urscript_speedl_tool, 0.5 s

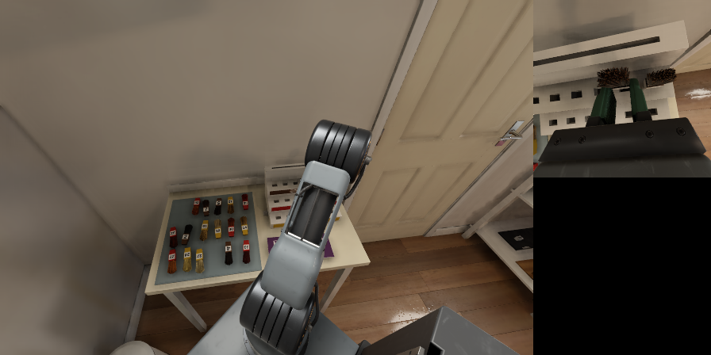R 219 621 646, -10 71 70, 99 0 13, 23. Base. Head -48 44. Camera 783, 0 70 72, 100 0 0

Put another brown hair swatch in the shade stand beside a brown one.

speedl(in_tool([-0.009, 0.001, 0.003, -0.01, 0.02, 0.00]), a=5)
rq_move(217)
set_base([0.000, 0.000, 0.000])
set_head([0.00, 0.00])
